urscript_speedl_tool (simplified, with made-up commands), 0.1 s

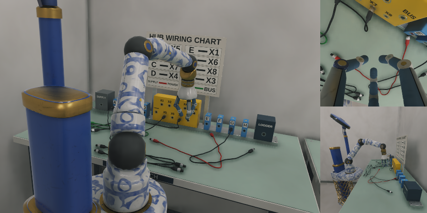R 148 417 1191, 6 99 13, 92 0 -38, 28, tips 0 -22 147, 19 11 146, -19 11 147. Base. Camera 545, 2 31 95, 100 -6 0

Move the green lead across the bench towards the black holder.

speedl(in_tool([-0.085, -0.253, 0.027, -0.01, -0.18, -0.08]), a=5)
rq_move(203)
set_thumb([0.000, 0.000, 0.000])
set_index([0.000, 0.000, 0.000])
set_middle([0.000, 0.000, 0.000])
set_base([0.000, 0.000, 0.00])
